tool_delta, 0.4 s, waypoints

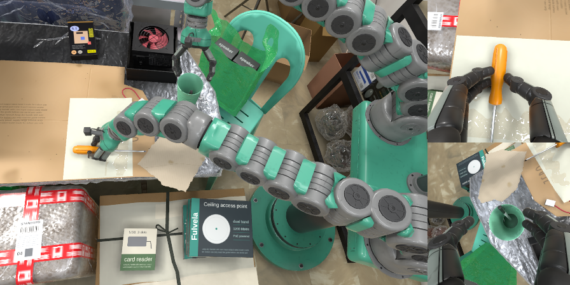R 89 758 580, 6 85 -52, -95 22 24, 84, tips 0 -52 146, 12 49 146, -12 49 146. L -206 922 361, -54 84 -6, -11 0 99, 16, tips 0 16 144, 12 -15 146, -12 -18 146. Camera 948, 18 90 40, 98 -20 0

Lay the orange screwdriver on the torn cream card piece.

R500501500500500500542t500478500i500525501m500523501 L500500500500500500485t500493497i500505498m500508497
